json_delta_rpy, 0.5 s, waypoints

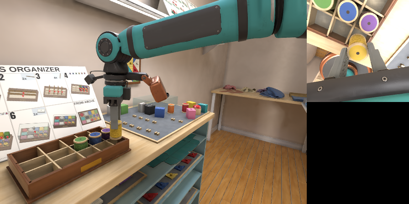R 610 -80 953, 0 0 -100, 32 -95 0, 37. Camera 365 355 1136, 27 -94 -22, -96 -28 4

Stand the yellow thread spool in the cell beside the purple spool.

{"arm": {"position": {"x": -0.9, "y": -1.0, "z": -6.9}, "grip": 0.30}}
